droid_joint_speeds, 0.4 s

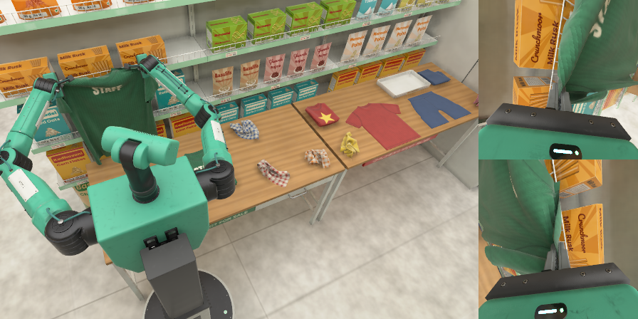R joints 78 17 -52 56 40 -57 118, 945 -168 1405, 83 14 -54, 55 0 84, 3. L joints 88 26 -76 56 -122 47 -58, 947 217 1405, 83 -15 -54, -55 0 -84, 3. Torso joints 906. Base. Camera -508 -5 2359, 56 -30 -77, -43 -90 4

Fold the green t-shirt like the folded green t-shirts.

[0.00, -0.01, 0.00, -0.03, 0.00, 0.01, -0.01, 0.95, 0.00, -0.01, 0.00, -0.03, 0.01, -0.01, -0.02, 1.00, 0.000, 0.000, 0.000, 0.000]
